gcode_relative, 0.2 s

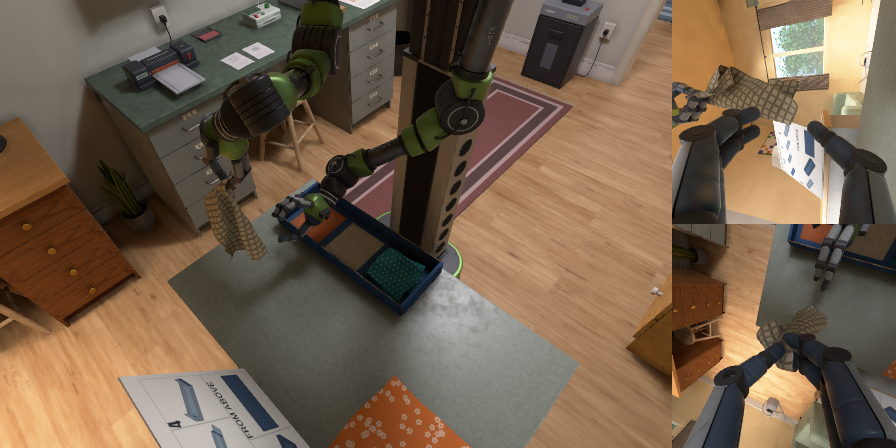R 631 54 392, 11 -23 -97, -43 86 -26, 0, tips 0 -7 146, 12 7 148, -12 6 148. L 545 66 175, 97 6 24, 22 22 -95, 52, tips 0 35 146, 12 -34 147, -12 -34 147. Base. Camera 828 678 950, -38 -52 -77, -75 65 -7

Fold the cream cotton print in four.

T2 G91 G1 X3.8 Y-1.6 Z-1.7 A-6.5 B-3.2 C0.8 S51.9
